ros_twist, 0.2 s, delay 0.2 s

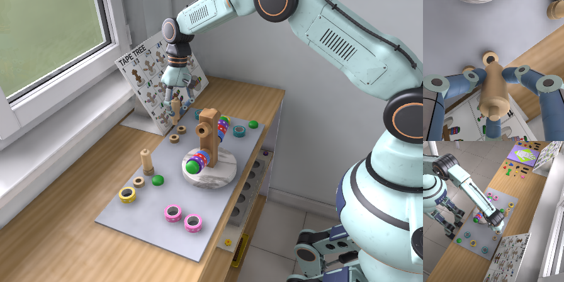R 602 -75 130, -1 24 -97, 89 44 10, 22, tips 0 -18 145, 17 10 146, -17 9 146. Base. Camera 147 674 708, 31 -71 -63, -92 -40 -1

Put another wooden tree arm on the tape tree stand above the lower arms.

twist: {linear: {x: -0.107, y: -0.039, z: 0.102}, angular: {x: 0.74, y: 0.01, z: -0.01}}
gripper: {position: 0.019}
thumb: {thumb_x: 0.000, thumb_y: 0.000, thumb_z: 0.000}
index: {index_x: 0.000, index_y: 0.000, index_z: 0.000}
middle: {middle_x: 0.000, middle_y: 0.000, middle_z: 0.000}
cmd_vel: {linear: {x: 0.000, y: 0.000}, angular: {z: 0.00}}
